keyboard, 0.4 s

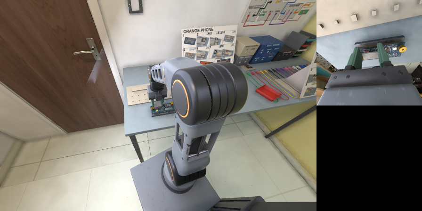R -6 492 435, 0 100 0, 98 0 22, 41. Base. Head -27 51. Camera 545, 0 77 64, 100 0 0

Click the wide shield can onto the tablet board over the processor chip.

> f13 e1 x8
